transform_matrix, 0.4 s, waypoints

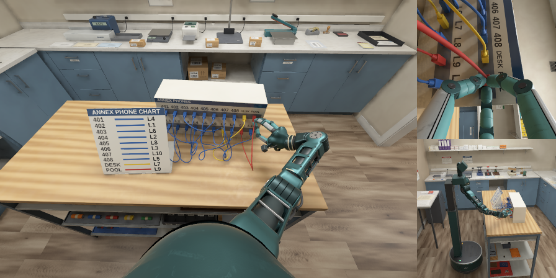R 627 -217 156, 81 59 0, 32 -45 84, 7, tips 0 -10 153, 8 4 151, -15 8 153. Base. Head 0 50. Camera 101 0 661, 65 0 -76, 0 -100 0
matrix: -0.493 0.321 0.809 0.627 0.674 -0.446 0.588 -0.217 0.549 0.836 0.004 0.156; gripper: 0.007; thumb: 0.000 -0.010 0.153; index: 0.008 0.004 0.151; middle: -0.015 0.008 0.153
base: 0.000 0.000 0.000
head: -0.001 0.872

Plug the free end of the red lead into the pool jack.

matrix: -0.482 0.320 0.815 0.637 0.682 -0.447 0.579 -0.220 0.550 0.835 -0.003 0.152; gripper: 0.000; thumb: 0.000 0.001 0.148; index: -0.010 -0.006 0.139; middle: -0.014 0.009 0.153
